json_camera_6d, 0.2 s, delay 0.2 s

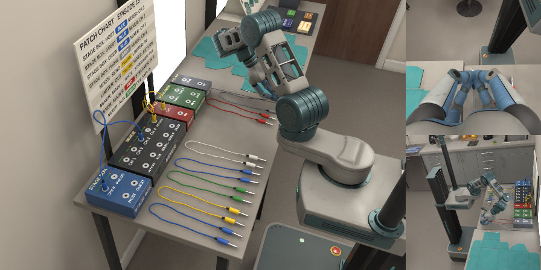R 287 -154 1406, 62 71 34, -75 67 -2, 1, tips 0 -9 159, 11 0 159, 0 12 160, -14 0 160. Base. Camera 1758, 2 -73 -68
{"arm": {"position": [0.287, -0.154, 1.406], "rotation": [0.234, 0.240, -0.942, -0.746, 0.666, -0.015], "gripper": 0.001, "thumb": [0.000, -0.009, 0.159], "index": [0.011, 0.000, 0.159], "middle": [0.000, 0.012, 0.160], "ring": [-0.014, 0.000, 0.160]}, "base": [0.000, 0.000, 0.000]}

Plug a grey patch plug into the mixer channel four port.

{"arm": {"position": [0.266, -0.177, 1.380], "rotation": [0.339, 0.364, -0.868, -0.801, 0.596, -0.063], "gripper": 0.000, "thumb": [0.000, -0.003, 0.156], "index": [0.001, 0.000, 0.154], "middle": [0.000, 0.001, 0.155], "ring": [-0.003, 0.000, 0.155]}, "base": [0.000, 0.000, 0.000]}
